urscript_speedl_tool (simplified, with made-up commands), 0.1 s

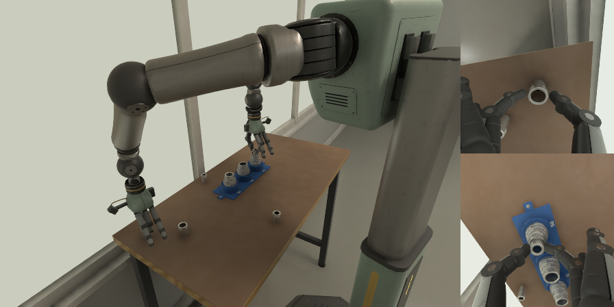R 91 534 1128, 2 100 -2, 63 -2 -78, 18, tips 0 -19 145, 23 85 142, 0 17 146, -23 79 145. L -316 602 696, 1 100 -2, -64 2 77, 38, tips 0 29 145, 23 -103 129, 0 -26 146, -23 -99 132. Base. Camera 645, -2 44 90, 100 5 0

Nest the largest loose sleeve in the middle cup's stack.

right: speedl(in_tool([-0.001, -0.002, 0.012, 0.00, 0.00, 0.00]), a=5)
right: rq_move(248)
right: set_thumb([0.000, 0.000, 0.000])
right: set_index([0.000, 0.000, 0.000])
right: set_middle([0.000, 0.000, 0.000])
right: set_ring([0.000, 0.000, 0.000])
left: speedl(in_tool([0.000, 0.000, 0.000, 0.00, 0.00, 0.00]), a=5)
left: rq_move(194)
left: set_thumb([0.000, -0.019, 0.000])
left: set_index([0.000, 0.000, 0.000])
left: set_middle([0.000, 0.011, -0.003])
left: set_ring([0.000, 0.000, 0.000])
set_base([0.000, 0.000, 0.00])
